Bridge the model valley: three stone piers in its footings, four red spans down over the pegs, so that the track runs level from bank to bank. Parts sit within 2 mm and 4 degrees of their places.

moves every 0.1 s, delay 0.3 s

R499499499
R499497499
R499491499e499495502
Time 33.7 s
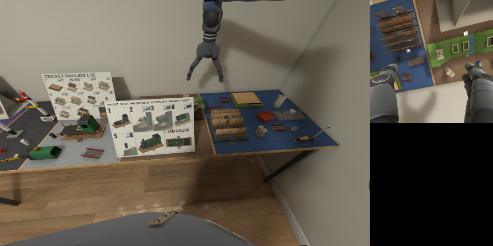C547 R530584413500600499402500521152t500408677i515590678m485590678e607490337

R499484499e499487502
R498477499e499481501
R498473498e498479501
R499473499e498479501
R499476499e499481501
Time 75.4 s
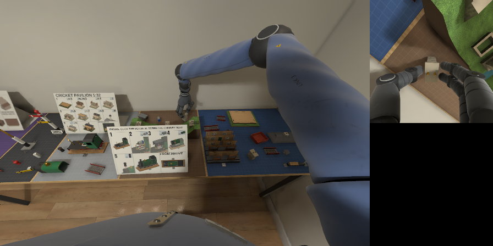C547 R502670430500600499426499432032t500472676i515528677m485527678e570532359

Rt500502500i500497500m500497500
Rt500503501i500497501m500497501
Rm500496500
Rt500504500i500496500m500495500
Rt500500501i500495500m500499500
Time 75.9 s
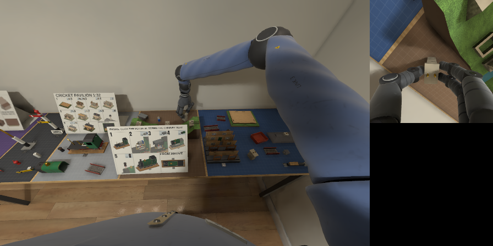C547 R502671430500600500426499432026t500475676i515524678m485523678e570532359

Rt500508497i500494498m500493498
Rt500518493i500488496m500487495
Rt500523490i500485494m500483494
Rt500520491i500487494m500485494
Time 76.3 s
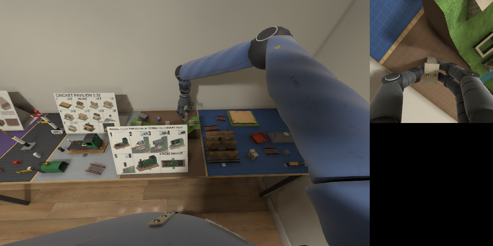C547 R502671430500600500426499432020t500478677i515520678m485520678e570532359

R499495499t500519492i500485494m500484494
R499490499t500518493i500486495e497493499
R499483499e497491499
R498479499e499489498
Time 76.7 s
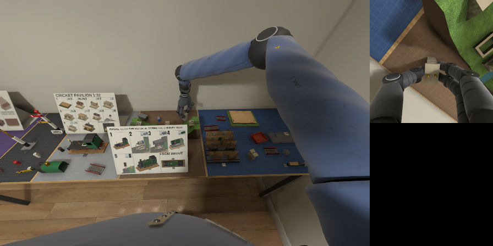C547 R502670430500600500426499432018t500480676i515520677m485520678e570532359

R499481499e498493499
R499487499
R499494499
hold
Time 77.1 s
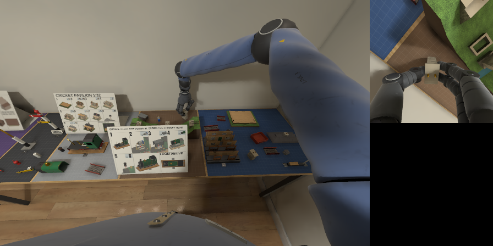C547 R502663430499600500426500432018t500480676i515520678m485520678e570526358

hold
hold
R499493499500501499500
R499487498500502500500
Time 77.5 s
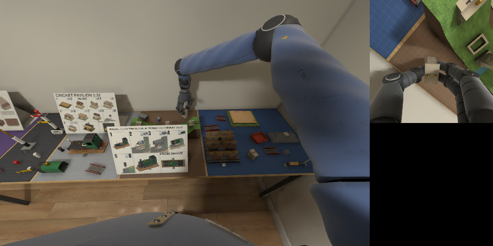C547 R502662430499600500426499432018t500480676i515520678m485520678e570526358

R497476495500505500500
R497468491500508500500
R494459485500511500500
R492455479500514500500e510476493
R489454473500515500500e510475492
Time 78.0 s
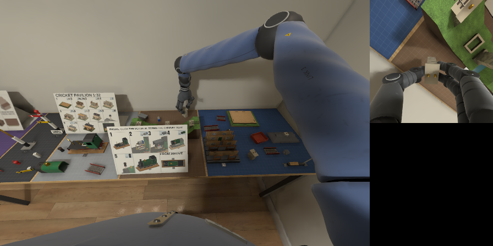C547 R501655429500600500423500436018t500480676i515520678m485520678e573521357

R488459470499516500500e510481493
R487471467499515500500e509489495
R487484466499514500500e508495497
R486503465499514500500e507508501
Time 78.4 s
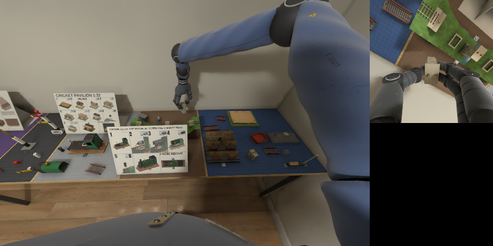C547 R498637420499600501412500453018t500480676i515520678m485520678e579510354

R486520465499515500500e505519505
R487533468499515500500e503528508
R489536473500514500500e501529508
R492535480500511501500e500528507
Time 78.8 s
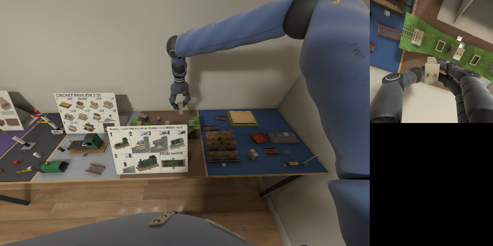C547 R493634406499600501404500473018t500480676i515520678m485520678e582511354

R495531487500509501500
R497526493500506500500
R498523496500504500500
R498515498
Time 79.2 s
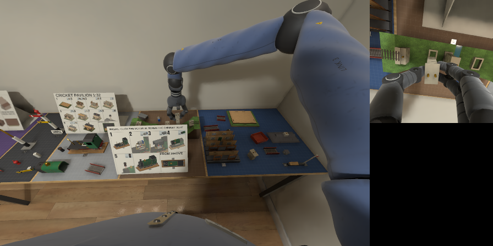C547 R489649396499600501400499491018t500480676i515520678m485520678e582522356

R499508499500501500500
R499503499
hold
R499500499
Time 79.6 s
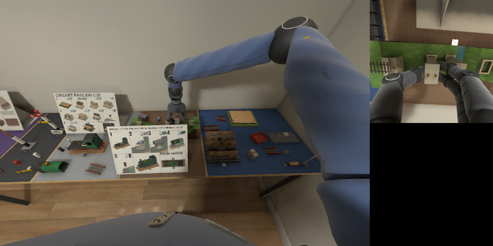C547 R489657395499600501400499497018t500480676i515520678m485520678e582528357

hold
hold
hold
hold
R498500500500500501500
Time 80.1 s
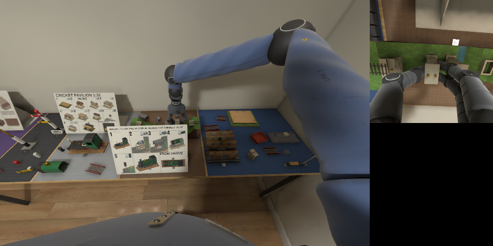C547 R489658395499600501400499497018t500480676i515520678m485520678e582528358

R498501501
R499502500500501501500
R499503499
R499503499500500500500
R499503499
R499503499
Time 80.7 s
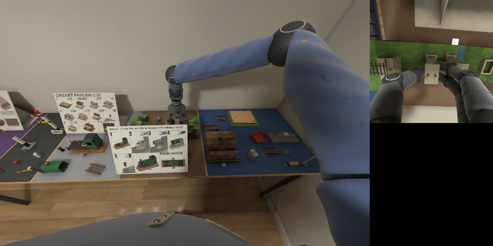C547 R489660395498600501400498498018t500480676i515520678m485520678e583530358

R499503499
R499503500
R499502500
R499501499
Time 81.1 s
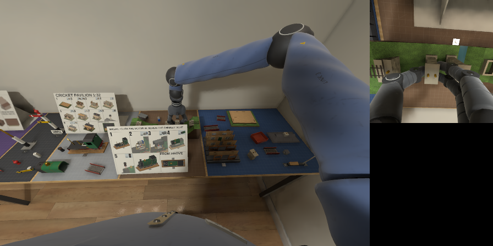C547 R489662395498600501400498497018t500480676i515520678m485520678e583531358

R498500499
hold
hold
hold
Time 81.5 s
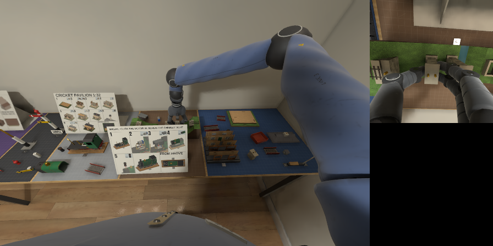C547 R489663395498600501400498497018t500480676i515520678m485520678e582532358

R499500499t500509497i500493498m500492498
Rt500500501i500499500m500499500
Rt500499500i500501500m500501500
Rt500498500i500503500m500503500
Rt500497499i500504500m500504500
Rt500492500i500508500m500508500
Rt500491500i500508500m500507500
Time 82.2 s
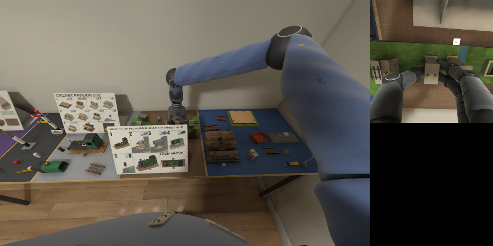C547 R489663395498600501400498497022t500477677i515522678m485522678e582532358

Rt500494500
hold
Rm500501500
R499496499
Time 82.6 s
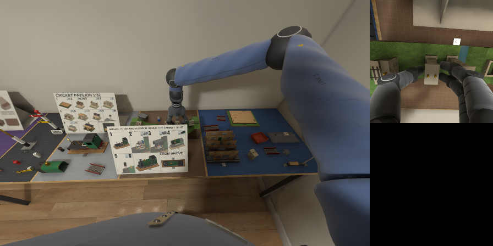C547 R489663395498600501400498497038t500469676i515530678m485529678e582532358

R499490499
R499481499
R500470499
R507464496500499500500t500491500i500508500m500508500e510477494
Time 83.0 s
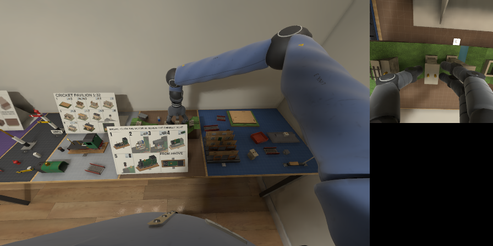C547 R489661395498600501400498497039t500469676i515531678m485530678e583531358

R518463491499498500500e520475491
R531466486499498500500t500493500i500506500e532478488
R542474481499498500500e542480484
R548482479500497499500e547485482
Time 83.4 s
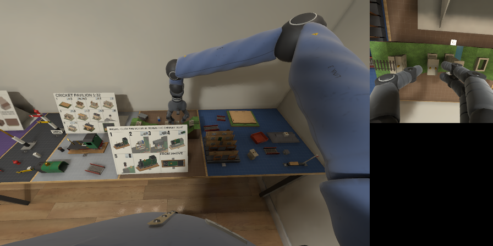C547 R493648394498600501400498496051t500462676i515536678m485536678e588522355

R550487478499497499500e548490481
R550490477499497499500e549493479
R551493477499497499500e548494477
R551495477499496499500e547495475
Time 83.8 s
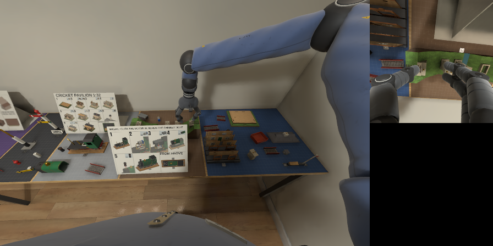C547 R511640385498600501400498492055t500460676i515538678m485538678e607514347

R551496477499496499500e546496474
R551497477499497499500e545498472
R551498478499497499500e545499470
R551499477499496499500e544501468
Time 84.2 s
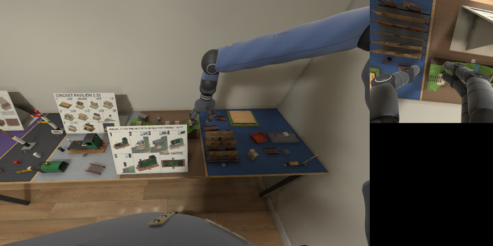C547 R533637376498600501401498487056t500460676i515538678m485538678e628511337

R551500477499496499500e543502466
R550501477500497499500e542503464
R550501477500497499500e541504462
R550502477499496499500e541506460
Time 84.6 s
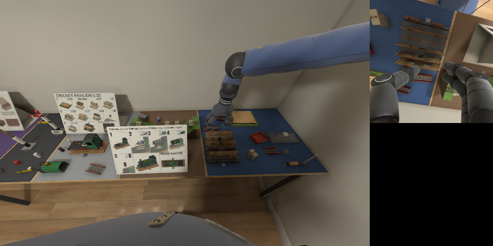C547 R558637365498600500402498481056t500460676i515538678m485538678e646511323

R550505478499496499500e539508459
R550507478500497499500e536510458
R550509478500497499500e535513457
R549513478500497499500e533516457
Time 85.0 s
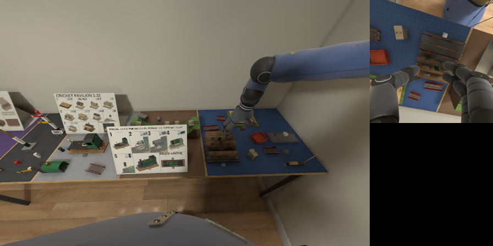C547 R577639357498600500403499476056t500460676i515538678m485538678e664513306

R546519479499497499500e530518460
R540524482500498498500
R531529486500498498500
R519530490
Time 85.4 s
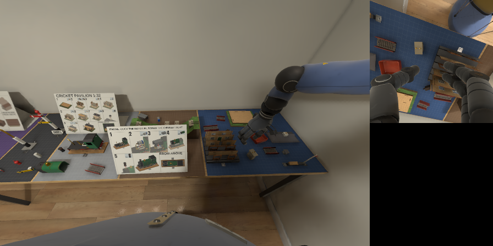C547 R598645349499600500404499472056t500460676i515538678m485538678e677519288

R510527495500499499500
R503520497e502510500
R501513499
R499507499
